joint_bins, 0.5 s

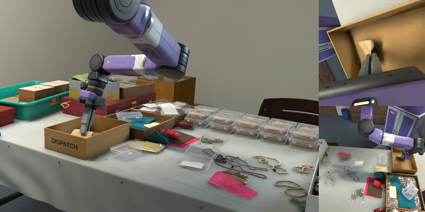R joints -39 64 -97 90 -94 86 -5, 288 446 62, -26 -27 -93, 65 66 -38, 6. Torso joints 457. Camera 212 -855 474, 26 94 -23, 96 -26 5

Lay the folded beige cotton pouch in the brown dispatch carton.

122 124 127 100 128 123 106 49 128
